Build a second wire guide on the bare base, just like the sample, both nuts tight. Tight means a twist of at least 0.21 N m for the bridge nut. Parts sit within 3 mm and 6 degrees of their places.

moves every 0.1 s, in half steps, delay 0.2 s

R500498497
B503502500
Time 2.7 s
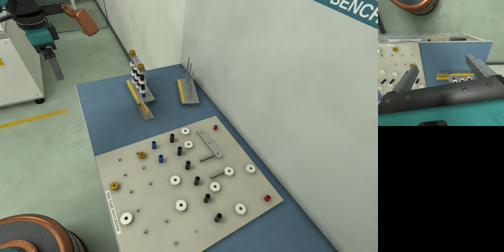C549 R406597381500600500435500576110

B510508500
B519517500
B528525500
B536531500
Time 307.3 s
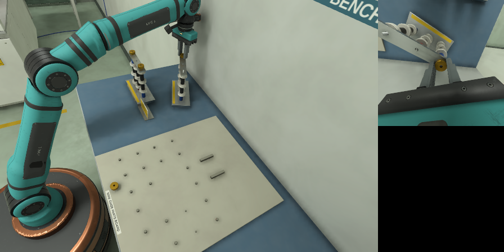C549 R505628468500600500426500567025

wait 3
R499498499500494500510
R500496497499458499509
R501496499499418499500
R502496499500384500500
R499496498500370500500
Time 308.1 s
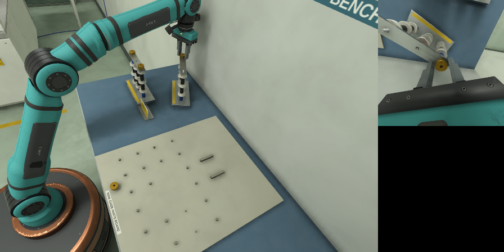C549 R506628468500600500415500553034

R499498498500364500500
R498498498500364500500
R498498498500362500500
R498498498500362502500
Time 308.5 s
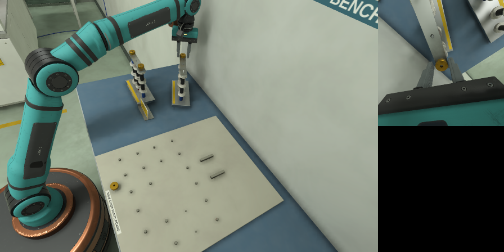C549 R506627468500600500401500483034

R499496497499362502500
R498496499500362500500
R499498499500362500500
R497498500500370500500
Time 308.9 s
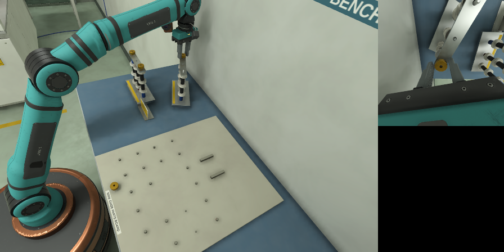C549 R506627468500600500440500420034

R497498499500404500500
R498498499500444500466
R498496498
R498496496498502500500
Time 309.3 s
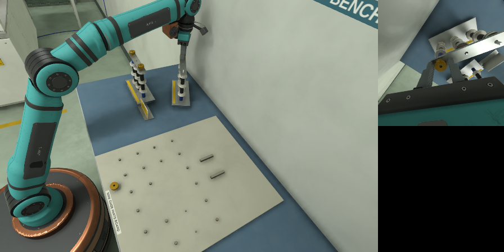C549 R506628468500600500492500400034

R498496496498542500500
R498496496498584500500
R498496496500616500500
R499496496500630500500
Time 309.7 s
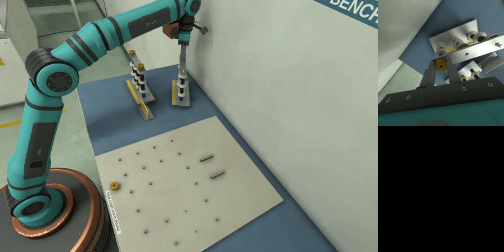C549 R506628469500600500480500402026

R499496498500636500500
R499496498500638500500
R499496498500638500500
R500496497500638500500
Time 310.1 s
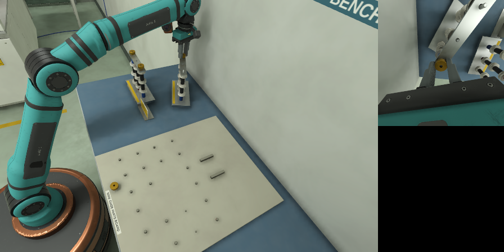C549 R506628468500600500427500432026

R499496497500638500500
R501496498500636500500
R500496498500620500500
R500496498500600500500
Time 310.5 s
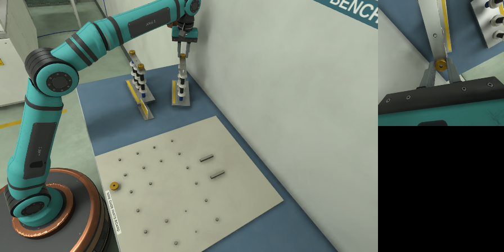C549 R506628468500600500400500500026

R499496498499584498500
R501496497501574497500
R502496499501552497500
hold
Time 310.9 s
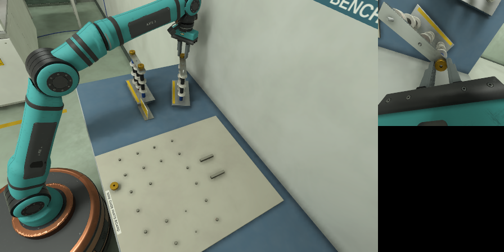C549 R505628468499600500415500553026

R502496499500514500500
R500496497500506500500
hold
hold
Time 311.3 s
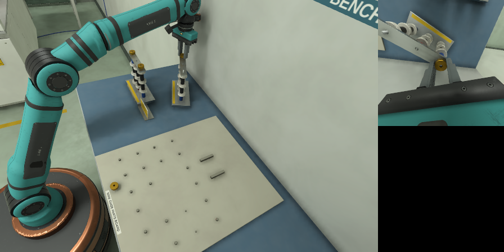C549 R506628469500600500425500566025

R499498499500500500500
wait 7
R499498499500494500510
R500496497500460500509
R500496497500418500500
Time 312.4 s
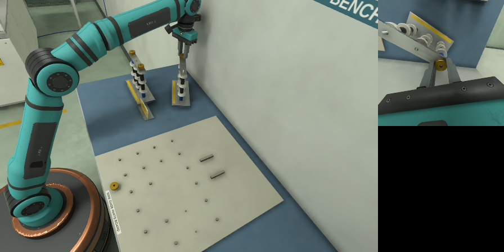C549 R505628469500600500425500566029

R500494497502386499500
R499496498502370499500
R499496498500364500500
R498498498500364500500
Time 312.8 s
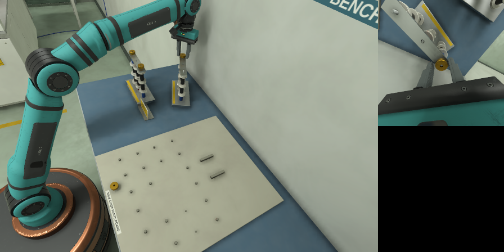C549 R506627468500600500404500530034

R498498498500362500500
R498498498500362500500
R499496497500362500500
R498498499500362500500
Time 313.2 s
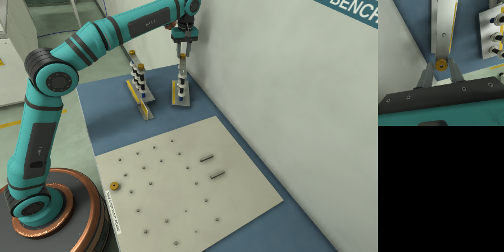C549 R506627468500600500415500448034

R499498499499364501500
R499498498498370501500
R499496498500404500500
R498496499500444500466
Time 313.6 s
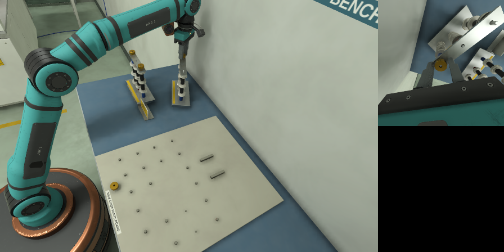C549 R506627468500600500473500404034

hold
R498498498498498500500
R498498496498520500500
R498498496500542500500
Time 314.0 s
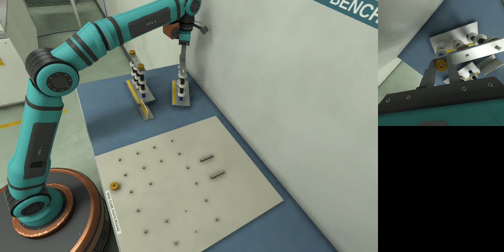C549 R506627469500600500497500400026

R498498496500558500500
R498498496500568500500
R497498496500570500500
R498498499500570500500
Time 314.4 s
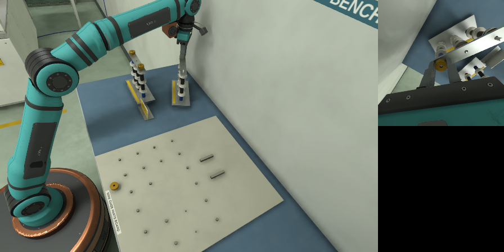C549 R506627468500600500476500403026

R499498498500570500500
R499498498500570500500
R499498498500570500500
R499498498500570500500
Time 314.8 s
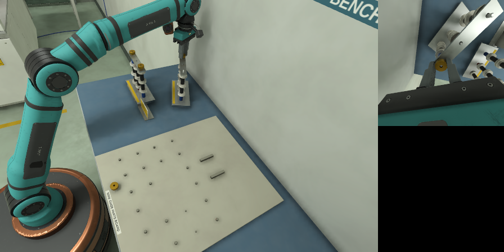C549 R506627468500600500442500419026

R499496499500568500500
R498496499500568500500
R498496499500568500500
R500496500500570500500
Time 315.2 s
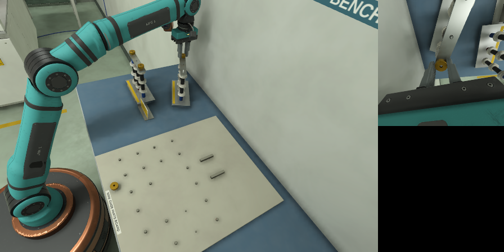C549 R506627468500600500413500450026

R500496500500570500500
R500496500500570500500
R500496500500568500500
R500496500500566500500
